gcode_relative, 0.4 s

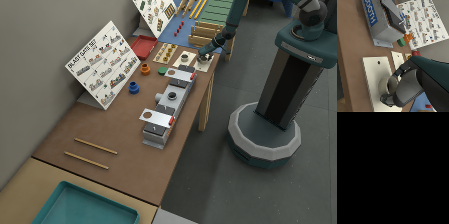R 328 -407 846, -17 -23 -96, 81 -59 0, 27, tips 15 17 124, 15 75 125, 7 44 66. Base. Camera 1263 335 1801, -41 -48 -78, -73 68 -4

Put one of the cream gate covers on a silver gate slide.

G91 G1 X-0.2 Y-1.3 Z0.9 A8.2 B-6.0 C-14.2 S13.0
M100 (thumb) -0.2 -2.1 0.9
M100 (index) -0.6 2.5 1.2
M100 (middle) 0.0 1.0 -1.6
